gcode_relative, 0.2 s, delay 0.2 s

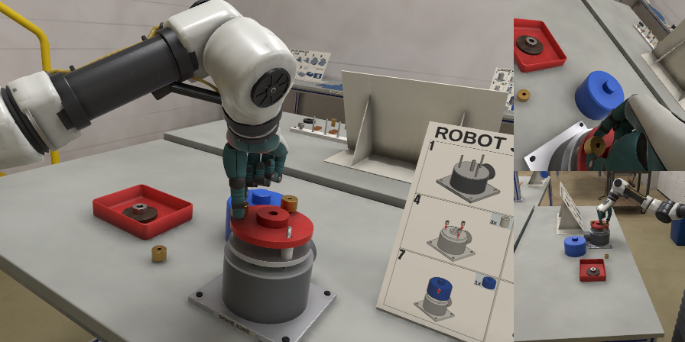R 495 -587 152, -1 0 -100, 87 49 -1, 8, tips 14 31 124, 16 64 125, 7 44 64, -10 41 57, -21 41 51. Base. Camera 80 -902 387, 77 54 -33, 60 -80 8

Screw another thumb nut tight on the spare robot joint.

G91 G1 X-0.2 Y1.0 Z0.9 A0.5 B0.0 C-17.8 S0.0
M100 (ring) -0.9 1.7 -0.5
M100 (little) -0.3 1.1 0.0
